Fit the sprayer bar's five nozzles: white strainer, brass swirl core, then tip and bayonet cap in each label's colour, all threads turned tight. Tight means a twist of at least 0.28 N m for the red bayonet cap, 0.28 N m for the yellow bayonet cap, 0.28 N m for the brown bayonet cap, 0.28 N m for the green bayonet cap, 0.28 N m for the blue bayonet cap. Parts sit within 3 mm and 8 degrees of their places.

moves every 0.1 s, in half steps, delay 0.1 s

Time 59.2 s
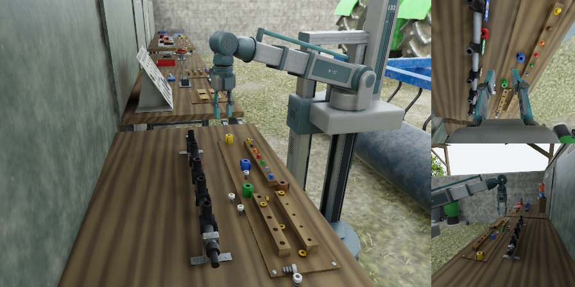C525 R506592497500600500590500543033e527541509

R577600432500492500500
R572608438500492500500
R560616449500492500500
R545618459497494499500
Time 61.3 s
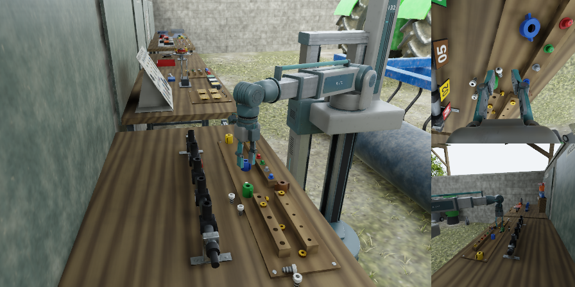C525 R520622471500600500585500552033e538566485

R476506361500484500500
R476516363500484500500
R478528374497486499500
R481538389497488499500
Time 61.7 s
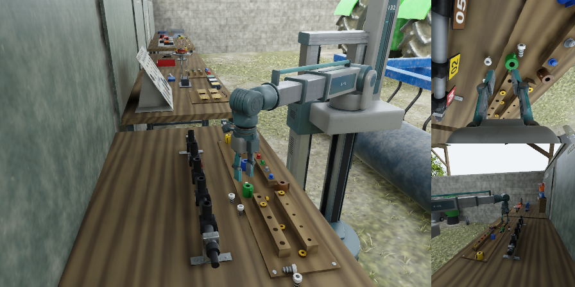C525 R516623449500600501580500560033e533568464

R487546421497492499500
R493546451500494500500
R497536478
hold
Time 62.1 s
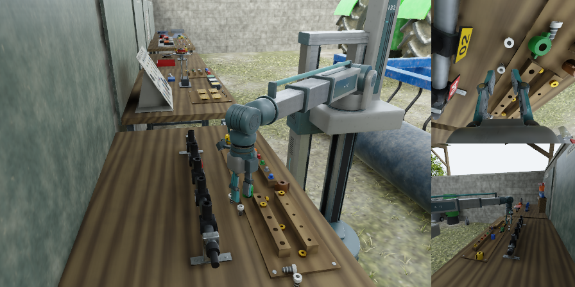C525 R514630436500600500577500563033e531574454

hold
hold
hold
R500516500
R498530501
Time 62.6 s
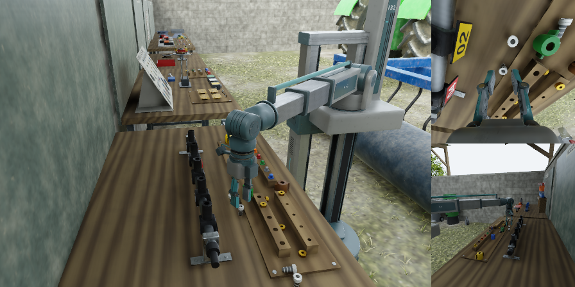C525 R514631435500600500577500564033e531575454

R498530501
R498520501
hold
hold
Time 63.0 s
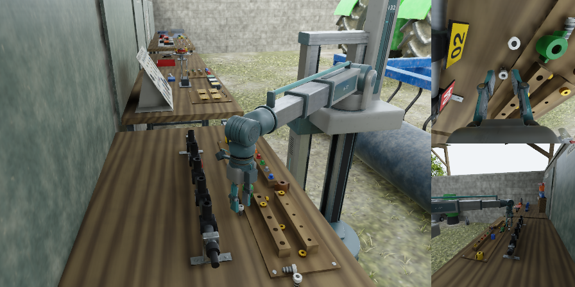C525 R514636435500600500577500564033e530579454

R500500500498500501481
hold
hold
hold
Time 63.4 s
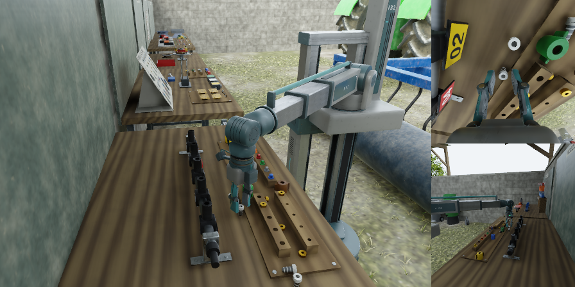C525 R514636435500600500577501564033e531579454

hold
hold
hold
hold
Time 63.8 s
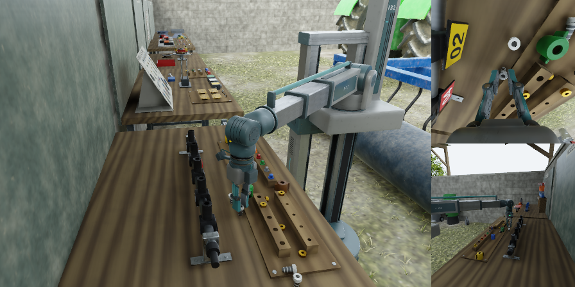C525 R514636435500600499577501564018e531579454

R500496500
R500474500500500500495
R500446500
R493412500
R484390501
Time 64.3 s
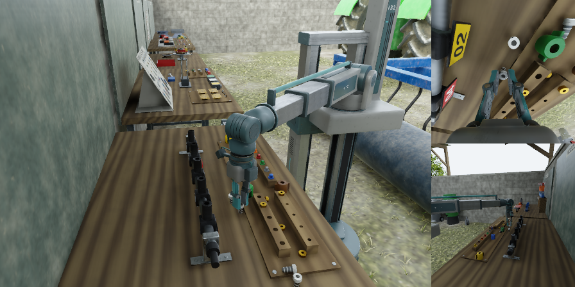C525 R514631435499600499577501564018e531572454

R464376501
R445378502
R420390504
R403406504
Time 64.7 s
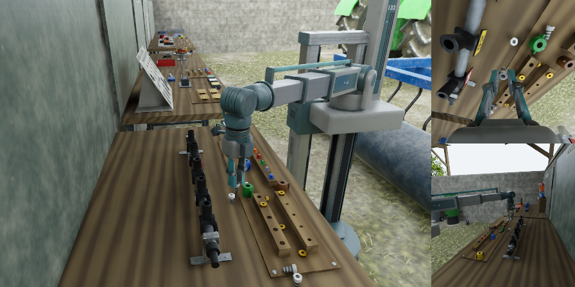C525 R508611436500600499577501564018e523555454

R393434504
R396462504
R419494503
R448516502
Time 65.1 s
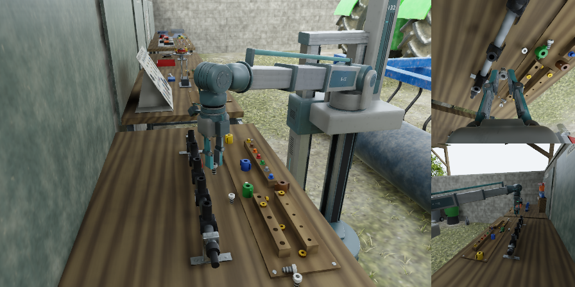C525 R491600436500600499577500564018e507547453

R474520501
hold
R497504499500500500500
R500500500
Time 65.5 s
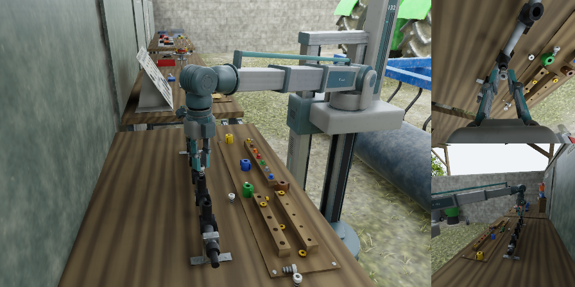C525 R486603436500600500577501564018e504549453

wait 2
R500502500
R500506500
R500508500
R500510500
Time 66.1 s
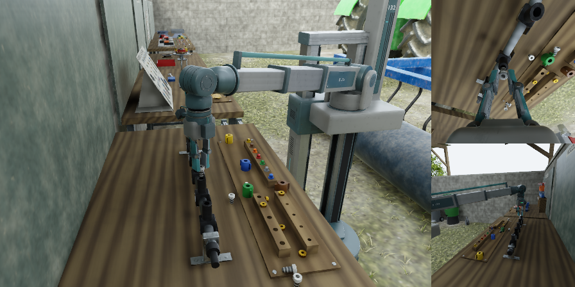C525 R486603436500600500577500564018e504550453

R500510500
R500510500
R500512500
R500512500
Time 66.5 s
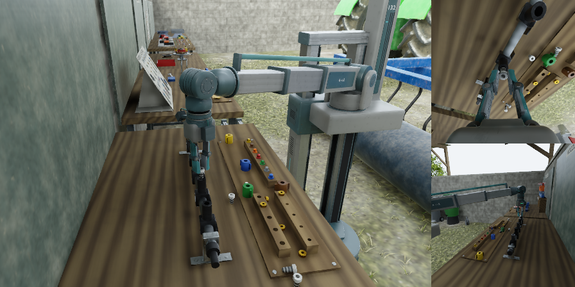C525 R486605436500600500577500564018e504551453

R500514500
R500516500
R500516500
R500516500
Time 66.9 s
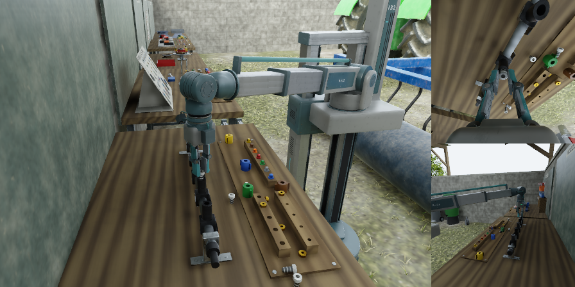C525 R486608436500600500577500564018e504554453

R500514500
R500514500
R500514500
hold
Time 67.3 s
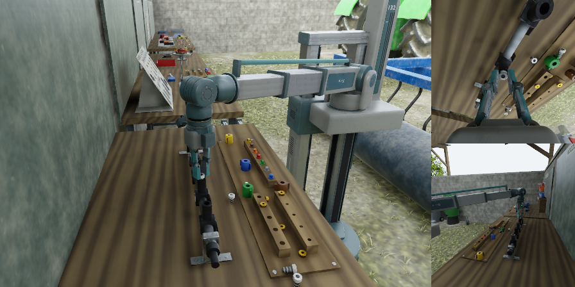C525 R486610436500600500577500564018e504556453

hold
hold
R500500500500500500513
hold
hold
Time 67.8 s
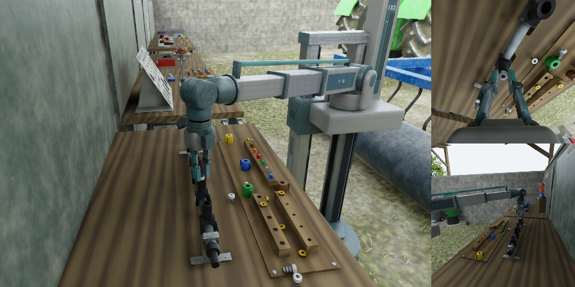C525 R486611436500600500577500564018e504556453

hold
hold
hold
R502498499
R507484493
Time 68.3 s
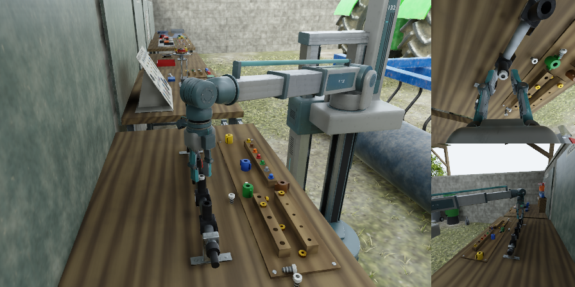C525 R486611436500600500577500564031e504556453

R516472481
R535466459500502500503
R555474435500504500500
R572486414500506500500
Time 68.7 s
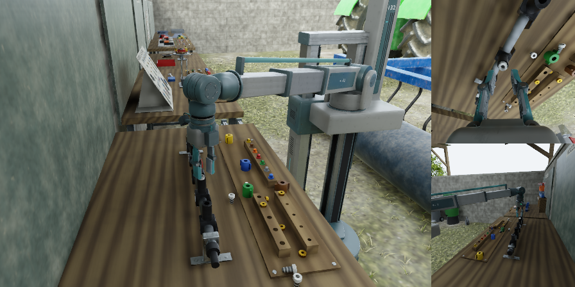C525 R490606431500600499578500563034e508552449

R583494401500506500500
R587500398500508500500
R589506397500508500500
R588512395500508500500
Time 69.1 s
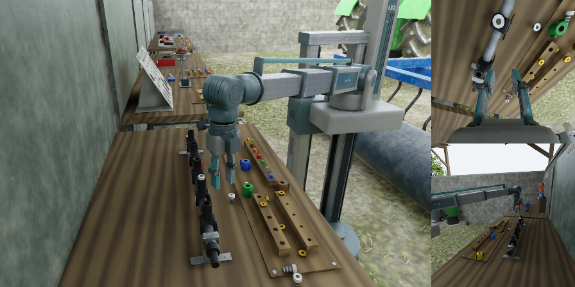C525 R504605415500600500580501560034e521552434

R588518395500508500500
R588522395499508498500
R589526397499508498500
R587532398499508498500
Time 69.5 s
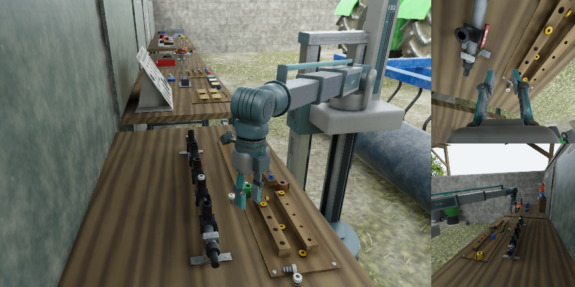C525 R519609397500600500583500556034e533555418

R584538400500508500500
R581550403500508500500
R577560408500508500500
R567572422500508500500
